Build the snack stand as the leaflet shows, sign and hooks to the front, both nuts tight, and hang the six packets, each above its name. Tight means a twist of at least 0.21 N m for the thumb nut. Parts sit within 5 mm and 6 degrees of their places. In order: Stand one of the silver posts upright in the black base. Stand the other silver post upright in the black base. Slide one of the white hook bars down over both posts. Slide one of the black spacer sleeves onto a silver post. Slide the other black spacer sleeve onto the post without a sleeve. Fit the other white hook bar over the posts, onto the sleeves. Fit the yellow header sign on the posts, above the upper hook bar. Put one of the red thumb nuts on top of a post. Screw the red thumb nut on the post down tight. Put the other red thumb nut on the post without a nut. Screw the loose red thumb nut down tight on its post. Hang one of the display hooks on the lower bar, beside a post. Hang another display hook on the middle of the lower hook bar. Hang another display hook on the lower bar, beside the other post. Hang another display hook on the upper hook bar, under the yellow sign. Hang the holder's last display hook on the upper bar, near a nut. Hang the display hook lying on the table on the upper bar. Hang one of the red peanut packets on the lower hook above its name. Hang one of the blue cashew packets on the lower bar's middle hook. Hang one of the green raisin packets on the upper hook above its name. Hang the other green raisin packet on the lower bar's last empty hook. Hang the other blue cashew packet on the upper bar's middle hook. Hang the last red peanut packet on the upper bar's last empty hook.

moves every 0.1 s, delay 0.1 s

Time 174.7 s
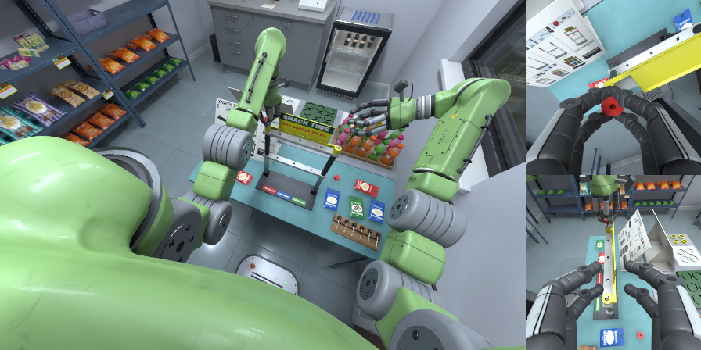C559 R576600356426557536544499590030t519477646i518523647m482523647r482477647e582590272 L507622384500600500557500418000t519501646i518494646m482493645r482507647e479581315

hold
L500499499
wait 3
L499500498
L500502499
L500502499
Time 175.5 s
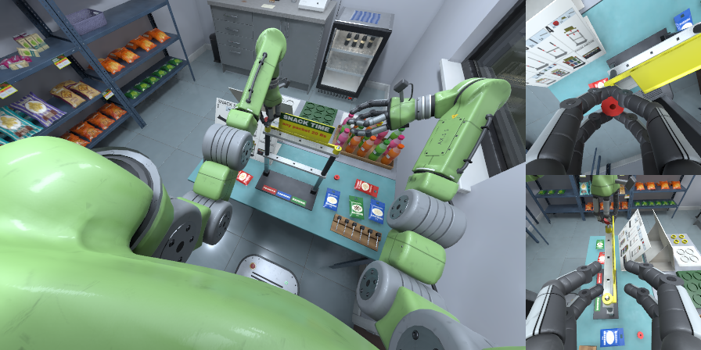C559 R575600356426557536544500590030t519477646i518523647m482523647r482477647e582590272 L507622384500600500557500418000t519501646i518494646m482493645r482507647e479581315

L499501498
L498501498
L499502498
L500502498
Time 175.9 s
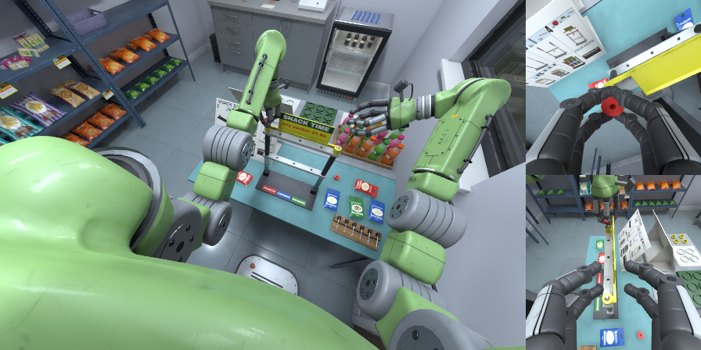C559 R575600356426557536544500590030t519477646i518523647m482523647r482477647e582590272 L507623384500600500557500418000t519501646i518494646m482493645r482507647e479582315

L500502498
L499499499
hold
hold
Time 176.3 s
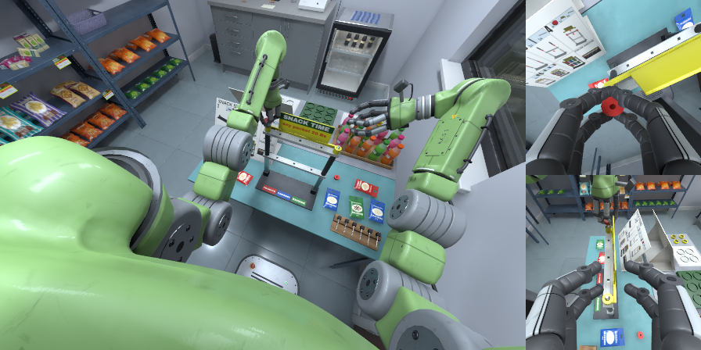C559 R576600356426557536544499590030t519477646i518523647m482523647r482477647e582590272 L507623384500600500557500418000t519501646i518494646m482493645r482507646e479582315

hold
hold
hold
L500499498500504500500
L500500498500514500500
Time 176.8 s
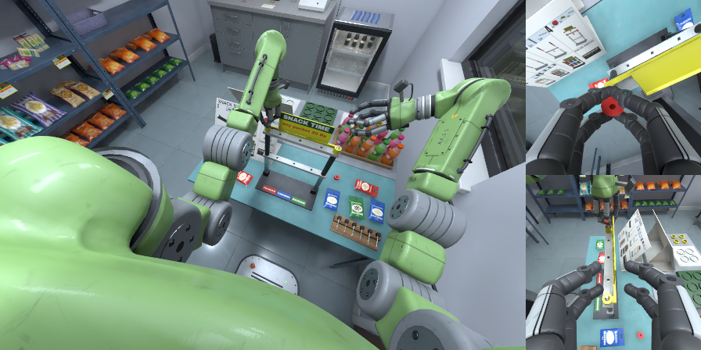C559 R575600356426557536544500590030t519477646i518523647m482523647r482477647e582590272 L507623384500600500557500418000t519501646i518494646m482493645r482507646e479582315

L500501498500524500500
L499501499500528500500
L499501499500528500500
L499500498500528500500
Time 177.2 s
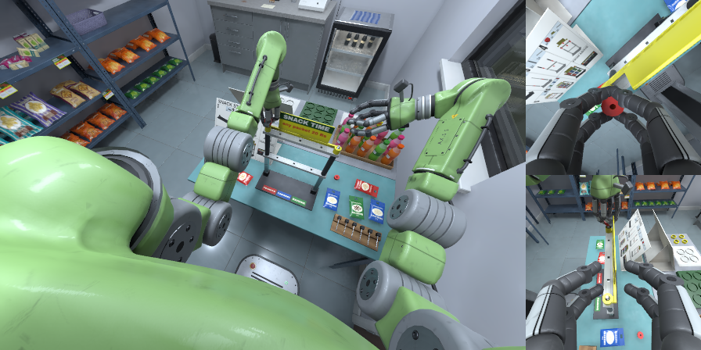C559 R575600356426557536544500590030t519477646i518523647m482523647r482477647e582590272 L507624384500600500531500405000t519501646i518494646m482493645r482507646e480584315

L499501498500528500500
L499500498500528500500
L499500498500528500500
L500501498500529500500
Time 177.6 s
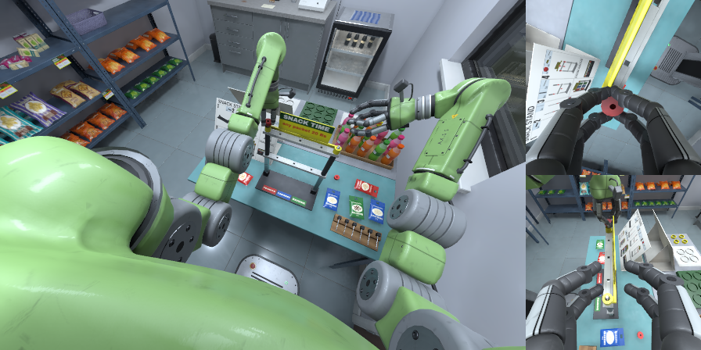C559 R575600356426557536544500590030t519477646i518523647m482523647r482477647e582590272 L507624384500600500490500400000t519501646i518494646m482493645r482507646e480586316

L500501499500529500500
L499501499500528500500
L499500499500524500500
L499499498500514499500
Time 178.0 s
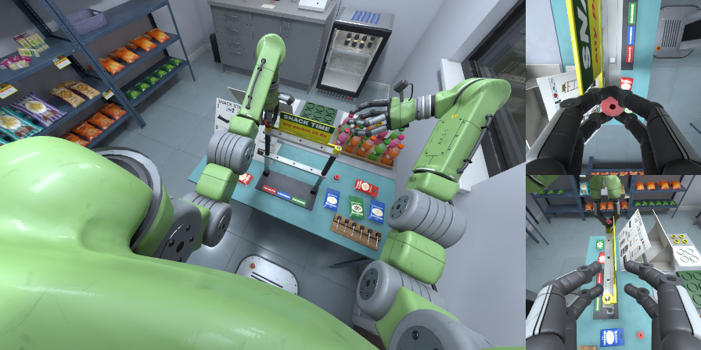C559 R575600356426557536544500590030t519477646i518523647m482523647r482477647e582590272 L507625384500600500450500413000t519501646i518494646m482493645r482507647e480588316

L499499498500505500500
hold
hold
hold
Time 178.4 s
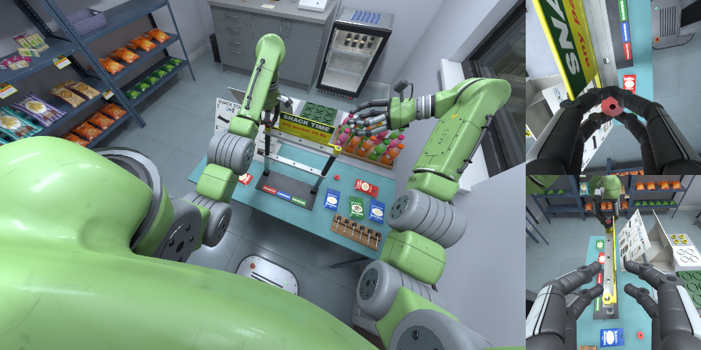C559 R575600356426557536544500590030t519477646i518523647m482523647r482477647e582590272 L507625384500600500439500420000t519501646i518494646m482493645r482507647e480589316

L500500499
L500501498
L499501498
hold
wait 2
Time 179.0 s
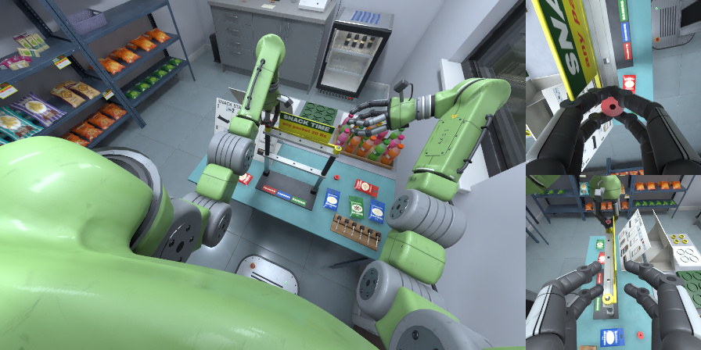C559 R576600356426557536544500590030t519477646i518523647m482523647r482477647e582590272 L507625384500600500440500420000t519501646i518494646m482493645r482507646e480589317

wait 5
Lt499497498m500506498r500490496
Lt499504499i500503497m500500499r500497497
Lt499513501i500492500m500492501r500507500
Lt499518501i500486500m500487501r500512500
Lt499517502i500485501m500486502r500513501
Li500487501m500488502
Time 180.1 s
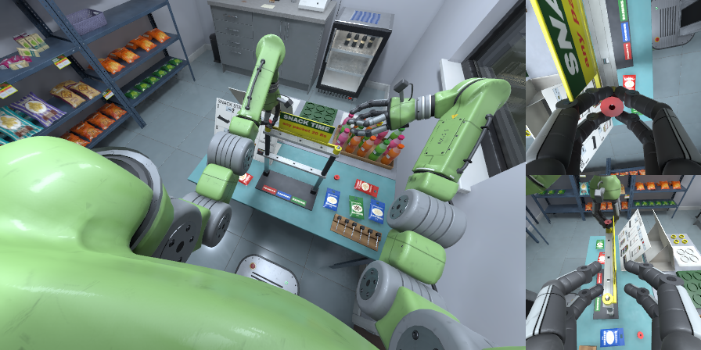C559 R576600356426557536544500590030t519477646i518523647m482523647r482477647e582590272 L507625384500600500440500420007t519512646i518490645m482488645r482512646e480589316

Lt500502500i500490501m500491502r500503500
Lm500494501
Li500501500m500501500
Li500504500m500503499
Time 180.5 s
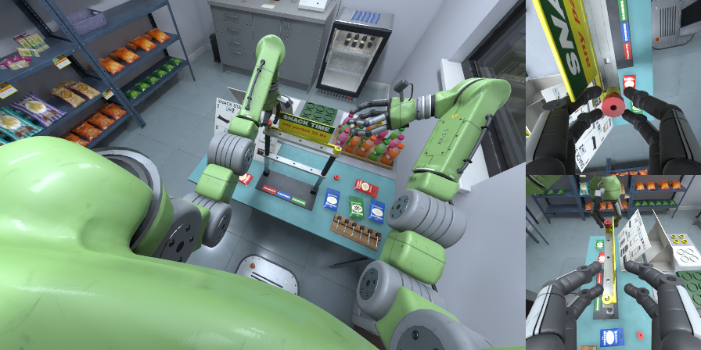C559 R575600356426557536544500590030t519477646i518523647m482523647r482477647e582590272 L507626384500600499440500420029t518521647i518476647m482476647r482521646e480589316

Lm500504499
hold
hold
L500499499500482500500m500501500
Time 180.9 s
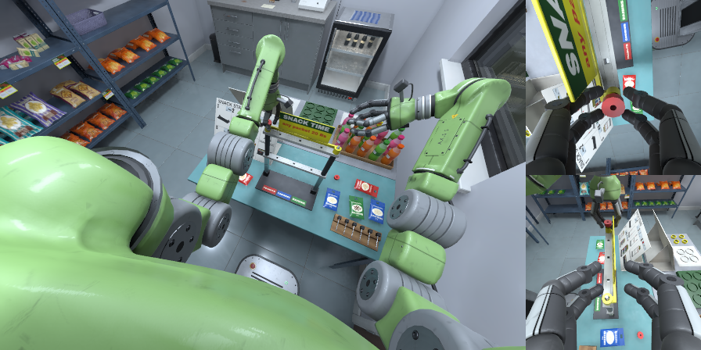C559 R575600356426557536544500590030t519477646i518523647m482523647r482477647e582590272 L507625384500600500440500420025t518520646i518479647m482479646r482520646e480589316

L500499499500463500500
L500499499500455500500
L499499499501455500500
L499499499501455500500
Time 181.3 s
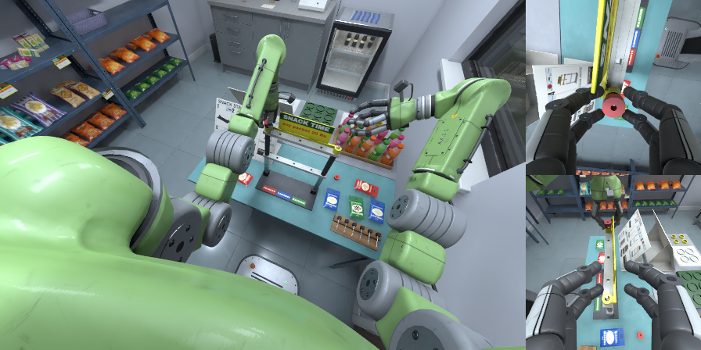C559 R575600356426557536544500590030t519477646i518523647m482523647r482477647e582590272 L507626384500600499478499402025t518520646i518480647m482480646r482520646e480586316

L499499499500458500500
Re501498502 L499499499500473499500e500497502
hold
hold
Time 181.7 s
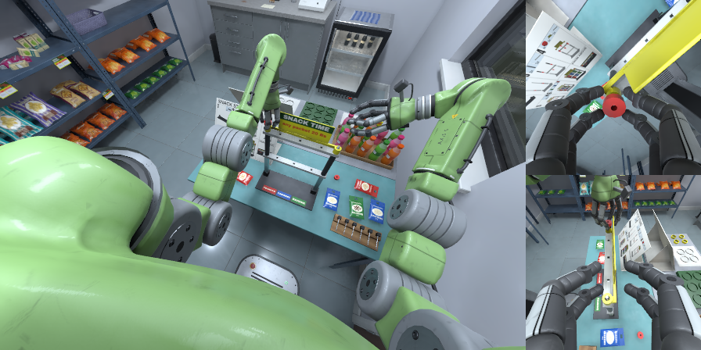C559 R575600356426557536543500590030t519477646i518523647m482523647r482477647e582590272 L507625384500600500533500406025t518520646i518480647m482480646r482520646e479582315

hold
Lt500498500i500503500m500502500r500498500
Lt500495500i500505500m500504500r500495500
Li500505500m500504500
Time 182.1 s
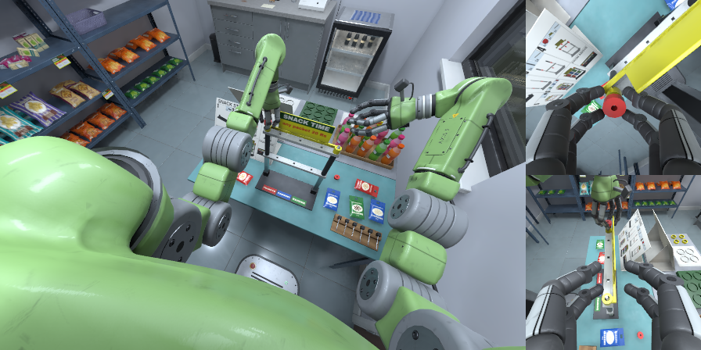C559 R575599356426557536543500590030t519477646i518523647m482523647r482477647e582590272 L507625384501600500534499406022t518519646i518481647m482481646r482520646e479583315

Lt500495500i500505500m500504500r500495500
Lt500495500i500505500m500504500r500495500
Lt500495500i500505500m500504500r500495500
Lt500495500i500505500m500504500r500498500
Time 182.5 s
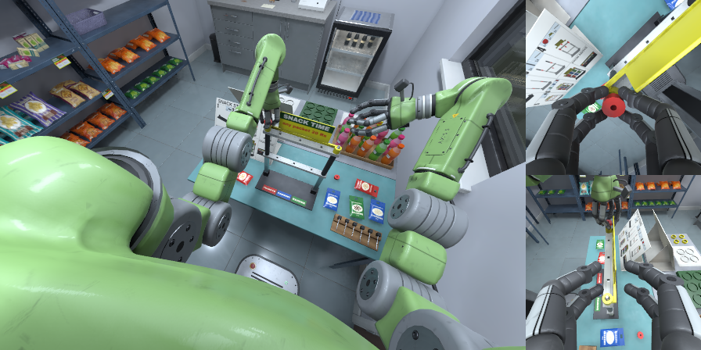C559 R575599356426557536544500590030t519477646i518523647m482523647r482477647e582590272 L507625384501600500534499406010t518513646i518486647m482486646r482514647e479583315

Lt500495500i500500499m500504500r500501500
Lt500499500i500502499m500501500r500498499
Lt500496498i500508497m500505498r500492497
Lt500493496i500514495m500511495r500486495
Lt500490495i500517493m500514493r500483493
Lt500493497i500512495m500512495r500487495
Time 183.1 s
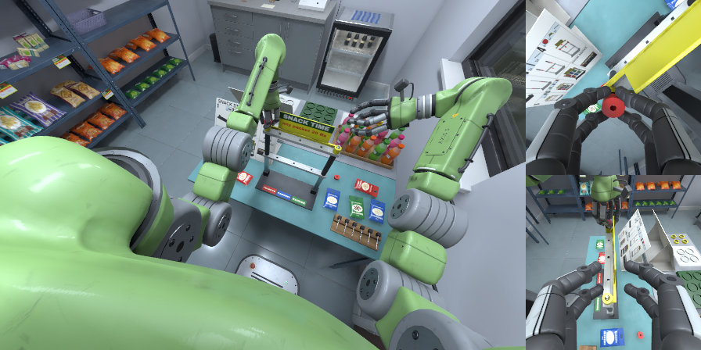C559 R575599356426557536544500590030t519477646i518523647m482523647r482477647e582590272 L507625384501600500534499406002t519509646i518490646m482488646r482513646e479583315

Lt500496498i500508497m500509497r500490496
hold
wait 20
L499498498500502500500
L499498498500507500500
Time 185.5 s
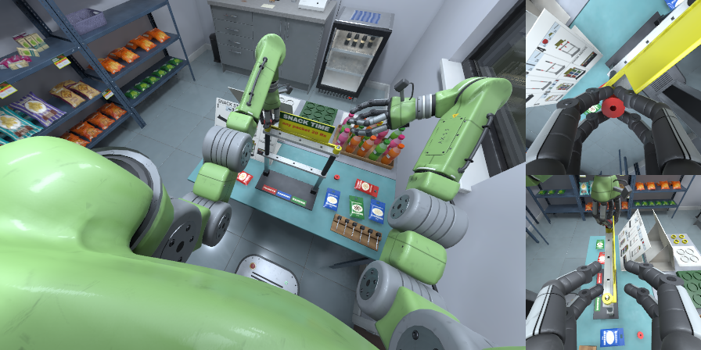C559 R575599356426557536544500590030t519477646i518523647m482523647r482477647e582590272 L507625384501600500533499406000t519508645i518492646m482489646r482512646e479583315

L499498499501511500500
L499499499501513500500
L499499498500513500500
L499498498500513500500
